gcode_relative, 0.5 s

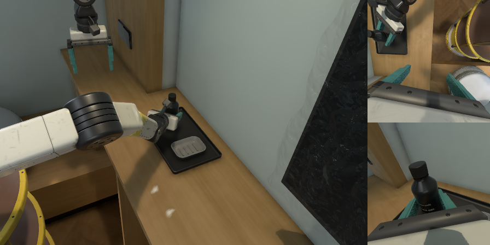R 841 148 76, 66 63 -42, 69 -73 0, 55. L 578 260 282, 0 0 -100, -98 19 0, 110. Camera 379 -696 849, 40 65 -65, 88 -47 7

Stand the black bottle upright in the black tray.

T1 G91 G1 X2.7 Y0.7 Z-14.1 A0.0 B0.1 C-0.4 S45.5
